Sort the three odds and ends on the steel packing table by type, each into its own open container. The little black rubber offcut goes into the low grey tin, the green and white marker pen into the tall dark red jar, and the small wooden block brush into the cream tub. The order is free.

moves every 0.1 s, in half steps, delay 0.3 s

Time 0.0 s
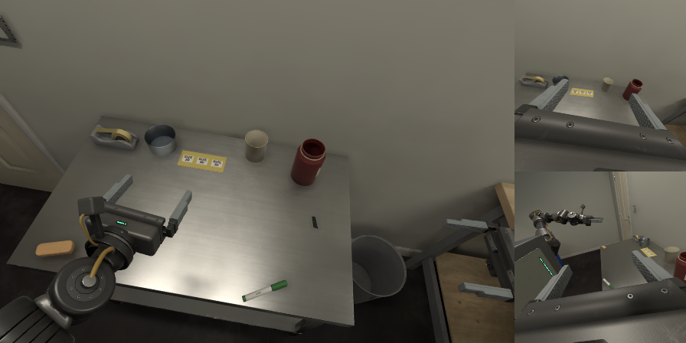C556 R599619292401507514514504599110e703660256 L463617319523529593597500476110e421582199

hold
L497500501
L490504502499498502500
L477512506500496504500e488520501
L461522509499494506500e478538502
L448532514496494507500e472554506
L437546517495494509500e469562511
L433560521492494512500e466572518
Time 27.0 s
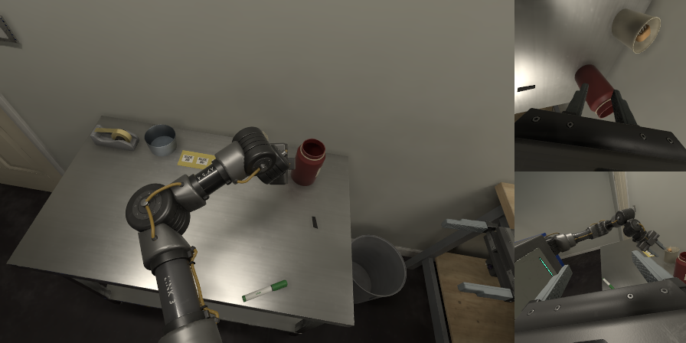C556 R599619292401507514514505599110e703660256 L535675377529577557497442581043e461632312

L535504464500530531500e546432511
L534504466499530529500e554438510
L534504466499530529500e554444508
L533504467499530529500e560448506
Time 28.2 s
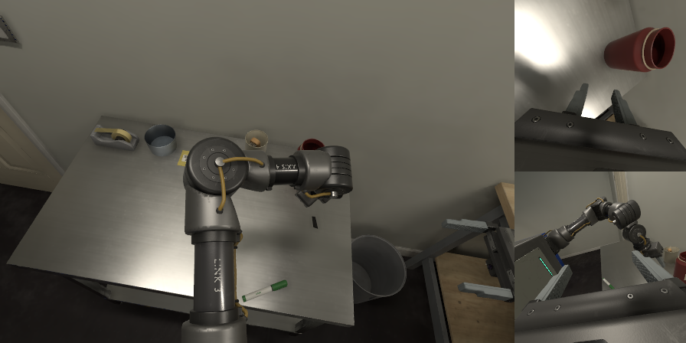C556 R599619292401507514514504599110e703660256 L555678357510589544575464556043e491600317

L522506484494532524500e551482493
L520506488492534523500
L516508490491532522500
L511506492493528519500
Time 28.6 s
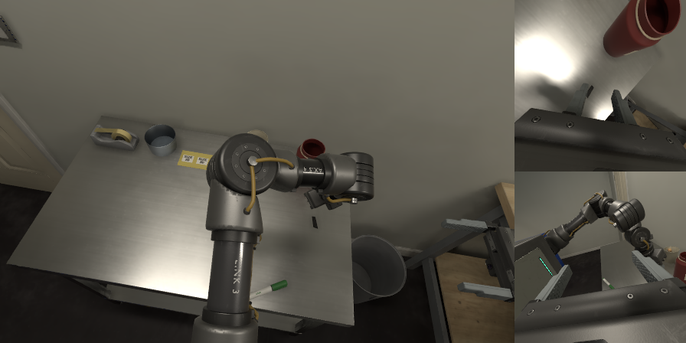C556 R599619292401507514514505599110e703660256 L560680353503592539591481538043e502595315

L507504495495520513500
L504502497496512507500
hold
L500500500
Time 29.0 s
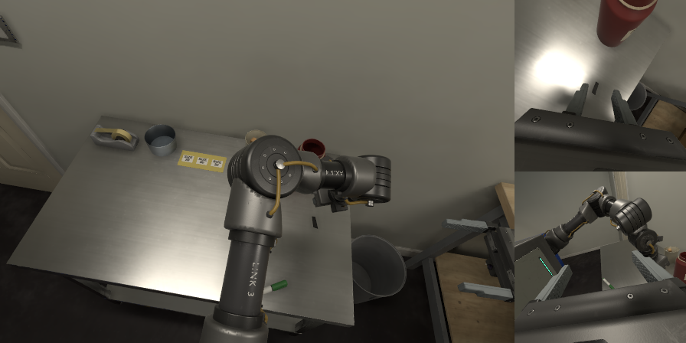C556 R599619292401507514514505599110e703660256 L564681351497594534598497517043e511593314

hold
hold
R500504500 L500504500
R500514500e500514500 L500514500e500514500
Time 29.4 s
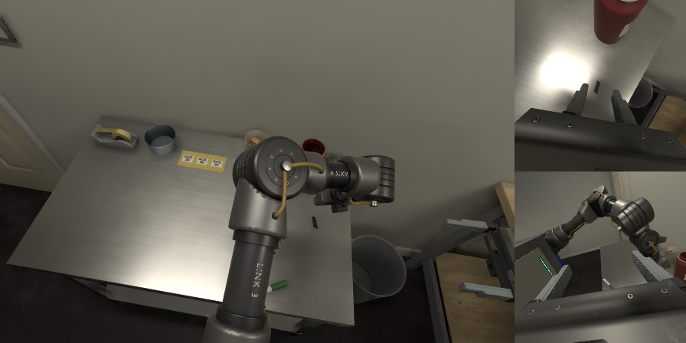C556 R599619292401507514514504599110e703660256 L564681350496594533599500512043e513593314

R500530500e500530500 L500530500e501528498
R500544500e500544500 L500544500e500542500
R500554500e500552496 L500554500e501552503
R500554500e500550496 L500554500e501552503
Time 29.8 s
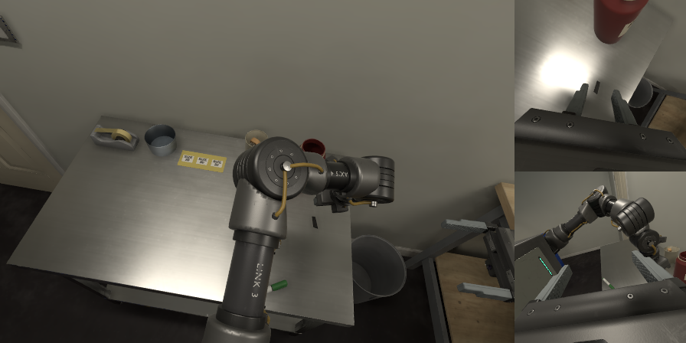C556 R599620292401507514514504599110e703661256 L564683350496594533599500512043e513594314

R498548499e501548498 L498548499e500548500
R500544500e500546500 L500544500e500544500
R498544499e500544500 L498542499e500544500
R500542500e500542500 L500544500e500544500
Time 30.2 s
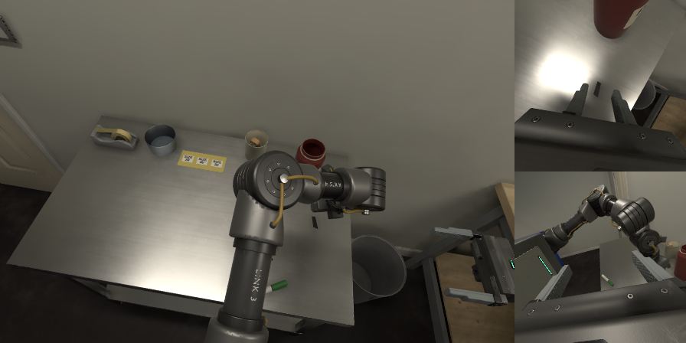C556 R600631292401507514514505599110e703671255 L564693350496594533599500512043e513604315

R500544500e500544500 L500544500e500544500
R500542500e500544500 L500544500e500544500
R500538500e501540503 L500536500e501538498
R500526500e501530507 L500526500e500530496
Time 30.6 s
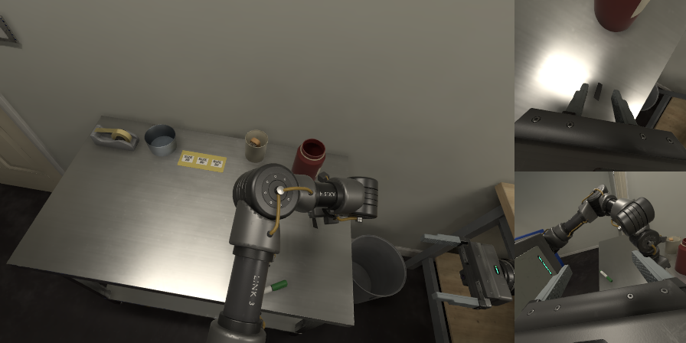C556 R599640292401507514514504599110e703680255 L564702350496594533599500512043e513613315

Re499516506 Le499516497
hold
hold
L499502497
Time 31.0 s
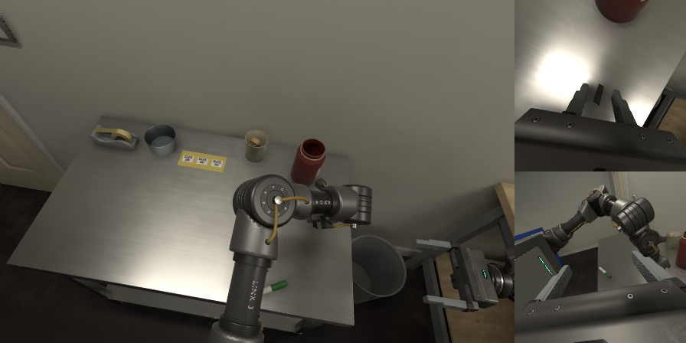C556 R600647292401507514514505599110e703688256 L564710350496594533599500512043e513621314

hold
hold
L500502500
L500508500502502501500
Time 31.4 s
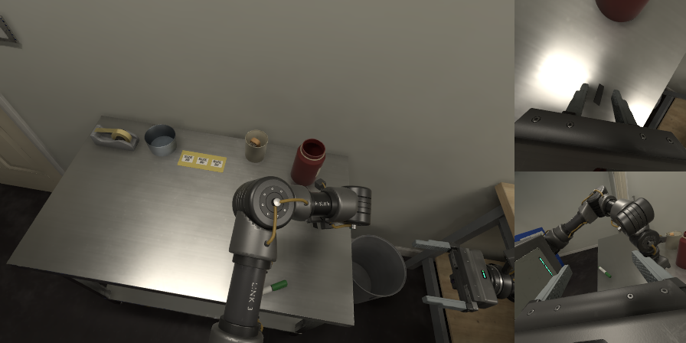C556 R599647292401507514514504599110e703688256 L564710350496594533599500512043e513621314

L502512501502504501500
L502512501
L500512500500502500500
L500512500501502498500
L500512500
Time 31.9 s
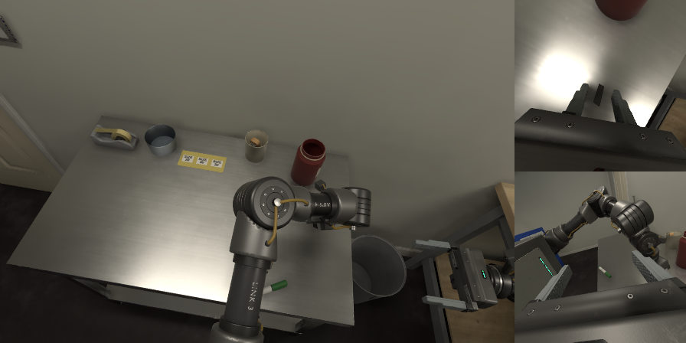C556 R599647292401507514514504599110e703688256 L564711350496594534599500511043e513622314

R498500499 L499512502500502500500
L500512500
L500512500500502500500
L500500500500500500500
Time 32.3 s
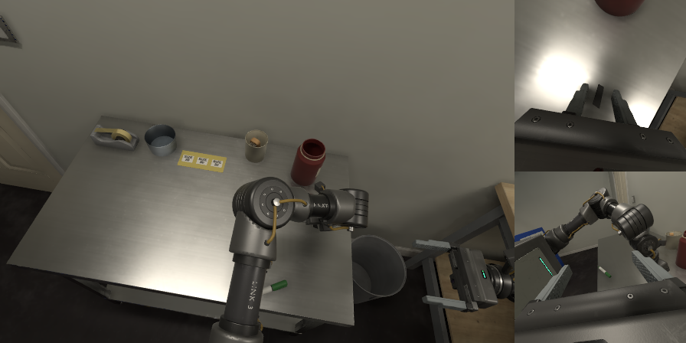C556 R599647292401507514514504599110e703688256 L565714350497594534600500509043e513624315

hold
L500500500
hold
hold
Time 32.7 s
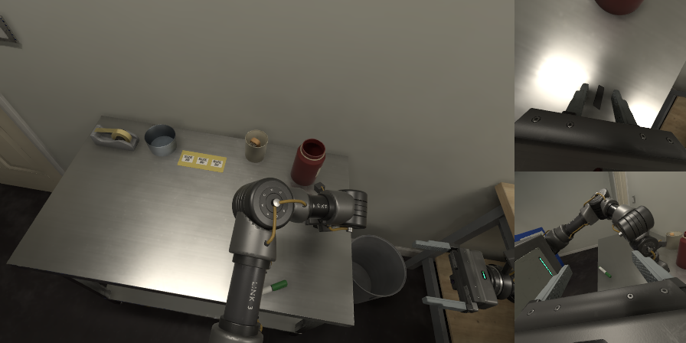C556 R599647292401507514514504599110e703689256 L565714351497594534600500509043e513624315

hold
L500500500500502500460
L500500500500502500460
L500500500500500500460
L498500499500500500468
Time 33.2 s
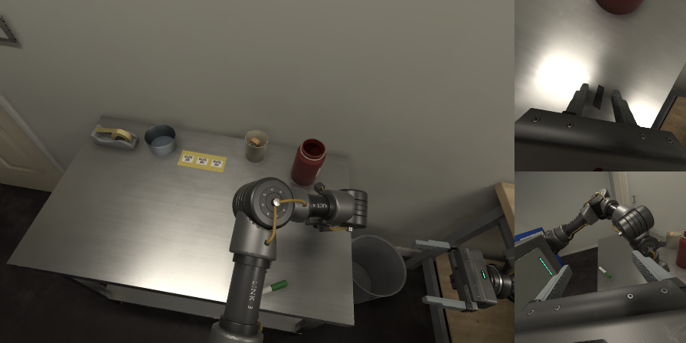C556 R599647292401507514514504599110e703688256 L565714351497594534600500509043e513624315

hold
hold
hold
hold
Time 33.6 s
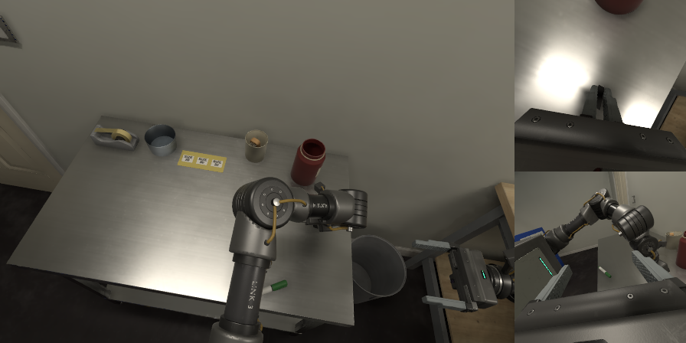C556 R599647292401507514514504599110e703688256 L565714351497594534600500508012e513624315

L491482504
L478464511
L450446526504498500500
L427442536506498501500
L410444548510496503500
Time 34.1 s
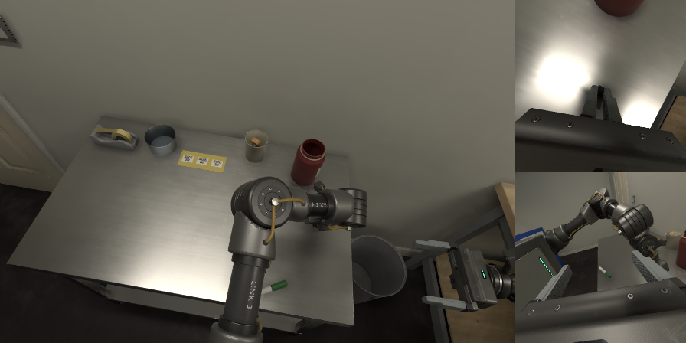C556 R600647292401507514514505599110e703688256 L563712351497594534600500508012e512624315

L404454550512496504500
L401462552513496505500e429478485
L401468552512496502500e430482484
L398472553512496502500
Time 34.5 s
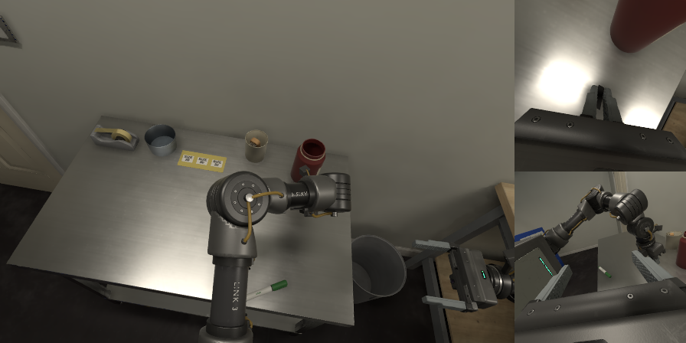C556 R599647292401507514514504599110e703688256 L549701359496592539600501510012e500617313

L398476553512496502500
L398478553512496504500
L399480551512496504500
L396482552512496504500
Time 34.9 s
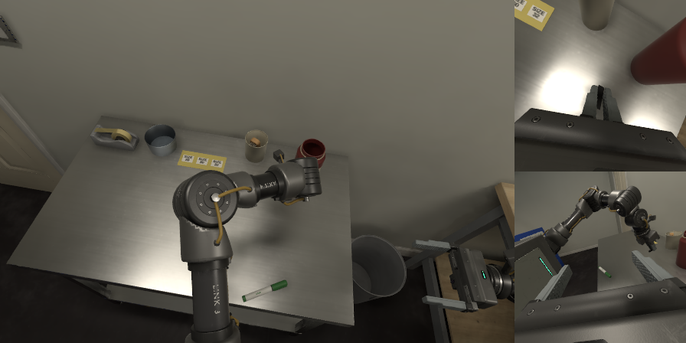C556 R599647292401507514514504599110e703688256 L526694372493588547599501513012e481614310

L398482553512496502500
L398486553511496501500e438524486
L396486552511498501500e439526484
L396490552510498503500
